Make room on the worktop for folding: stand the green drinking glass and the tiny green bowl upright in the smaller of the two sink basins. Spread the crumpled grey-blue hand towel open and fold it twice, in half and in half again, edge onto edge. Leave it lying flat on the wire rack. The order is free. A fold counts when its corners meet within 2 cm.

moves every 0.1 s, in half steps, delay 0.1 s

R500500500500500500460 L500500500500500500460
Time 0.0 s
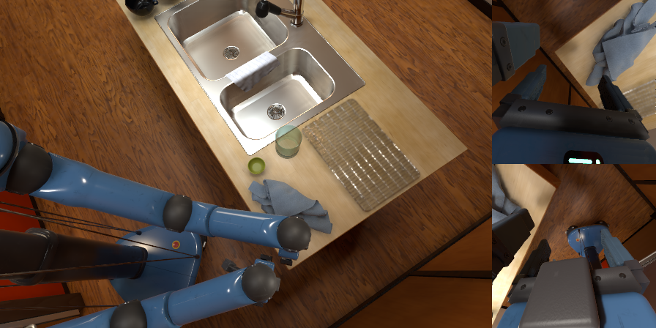C571 R493736242500600500476500403094e418694220 L513736266500600500524500597094e439703284

R502496505495484490460 L498504521497484490460
R508492514489458472460 L498510555491462475460
R511490521486444460500 L495514578491448475500
R510486523485440457500 L493514583492444486460
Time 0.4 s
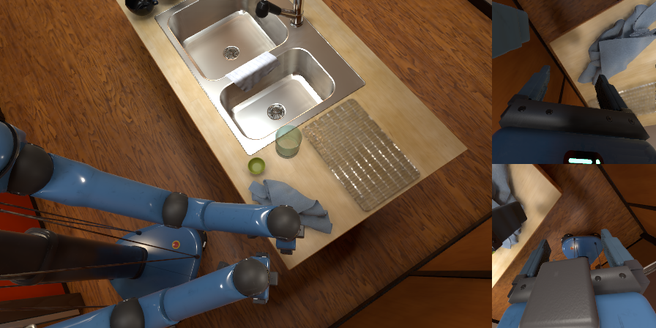C571 R494735243514599497497497400092e414699221 L513738274512599497504503600075e434710288

R509486525483440457460 L494514581494446500467
R512488524485440457460 L496516580496446511500
R515488523484440459500 L498518577496446511500
R515486523484440459500 L498518577494444504500
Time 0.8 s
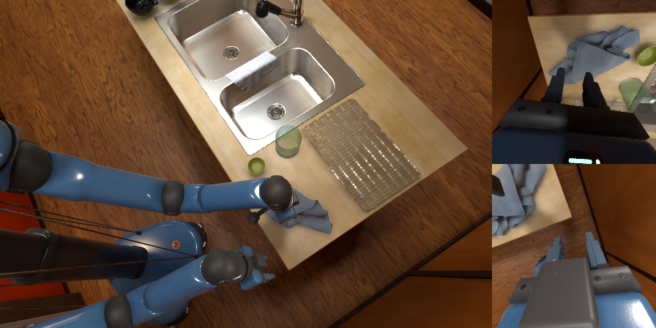C571 R497731250551586500543475413030e401715222 L512742295511599498457507590035e431714299

R511484528485440457500 L496516580497444503500
R507482531485440457500 L494514581496446509500
R505482532485438457500 L494514581496446509500
R505484530485438457500 L494514581499444504500
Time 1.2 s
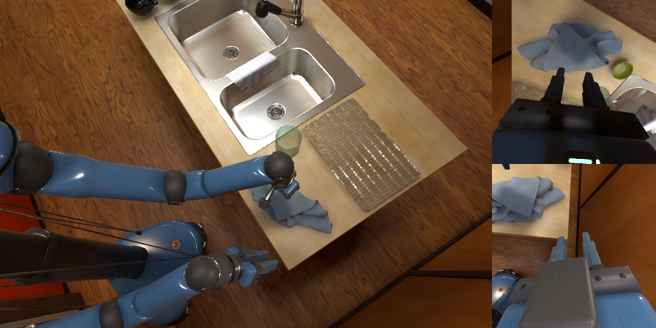C571 R499728256571567520565448445030e391724218 L511746313507600499423506564035e432714307

R505486530484440459500 L496514580498444499500
R503484529484440459500 L497516578499446497500
R501484530486440458500 L497516578499446497500
R498484532486440458500 L496514580499444497500
